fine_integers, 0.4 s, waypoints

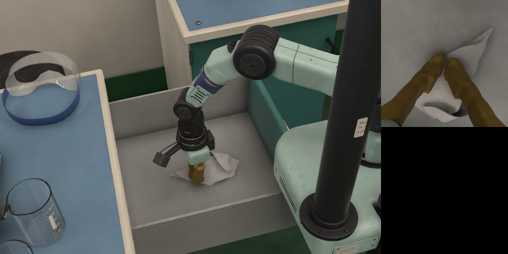R 256 291 16, 1 0 -100, 99 12 1, 3. Camera -449 408 889, 70 -11 -71, -23 -97 -7
25552,29123,1565,20870,23444,106,274

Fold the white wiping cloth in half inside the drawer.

24213,29013,1450,20884,23455,77,643
